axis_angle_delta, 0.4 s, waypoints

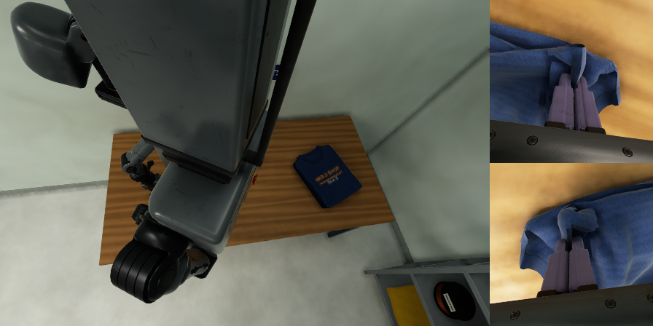R 382 -67 56, -17 -8 -98, -79 -58 19, 5. L 278 79 55, -14 -14 -98, 79 58 -19, 5. Base. Camera -116 201 1271, 10 -44 -89, -93 -37 8

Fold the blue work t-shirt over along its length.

right position: 0.4 0.2 0.1; rotation: -0.69 0.72 0.04 0.3; gripper: 0.3
left position: 0.6 0.4 0.1; rotation: -0.44 0.90 0.00 1.1; gripper: 0.2
base: 0.0 0.0 0.0
